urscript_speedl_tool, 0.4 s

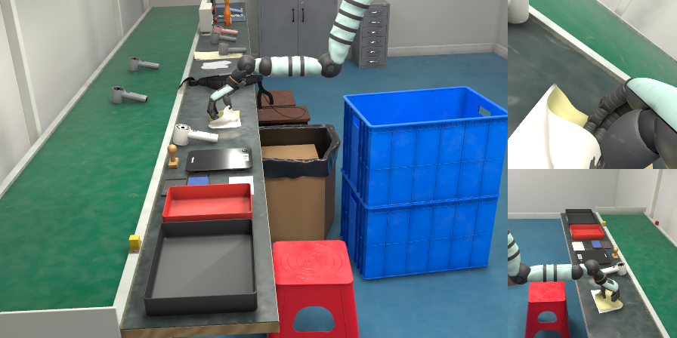R -163 777 2186, 0 100 -6, -100 0 -3, 24, tips 16 27 125, 22 66 125, 5 65 125, -12 61 122, -31 62 109. Base. Camera 792, -2 42 91, 100 4 0

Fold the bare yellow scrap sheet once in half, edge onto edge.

speedl(in_tool([0.000, -0.003, -0.005, -0.25, 0.03, -0.02]), a=5)
rq_move(181)
set_thumb([-0.002, -0.013, 0.001])
set_index([0.000, 0.008, 0.000])
set_middle([0.000, 0.008, 0.000])
set_ring([-0.002, 0.018, 0.000])
set_little([-0.005, 0.023, 0.000])
set_base([0.000, 0.000, 0.000])
